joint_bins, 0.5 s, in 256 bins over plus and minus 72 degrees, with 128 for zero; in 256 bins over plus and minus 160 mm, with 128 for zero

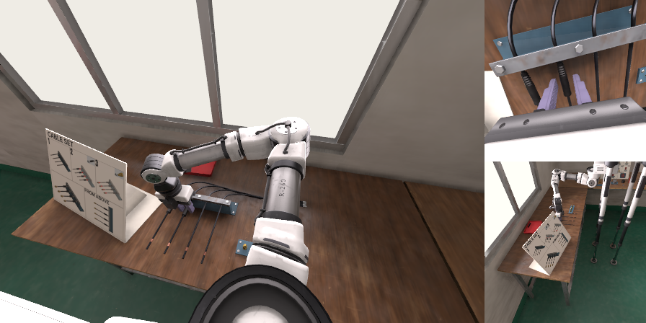R joints 8 98 -103 119 91 -83 -71, 526 291 824, 5 -14 -99, 1 -99 14, 31. Torso joints 613. Base. Camera 249 18 1407, 68 16 -71, 23 -97 0

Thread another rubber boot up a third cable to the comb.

129 133 135 126 137 124 130 71 127 128 128 128
